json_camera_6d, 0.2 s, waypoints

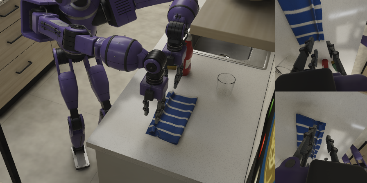R 61 82 1390, -1 76 65, -93 -24 27, 40. L 152 -57 1553, -1 76 65, -93 -24 28, 40. Camera 1068, 0 -76 -65
{"right": {"position": [0.061, 0.082, 1.390], "rotation": [-0.363, 0.605, -0.709, -0.932, -0.240, 0.272], "gripper": 0.040}, "left": {"position": [0.152, -0.057, 1.553], "rotation": [-0.367, 0.604, -0.708, -0.930, -0.242, 0.275], "gripper": 0.040}}

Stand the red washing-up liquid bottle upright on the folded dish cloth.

{"right": {"position": [0.044, 0.077, 1.389], "rotation": [-0.362, 0.604, -0.710, -0.932, -0.240, 0.272], "gripper": 0.040}, "left": {"position": [0.157, -0.076, 1.550], "rotation": [-0.362, 0.607, -0.708, -0.932, -0.238, 0.272], "gripper": 0.080}}
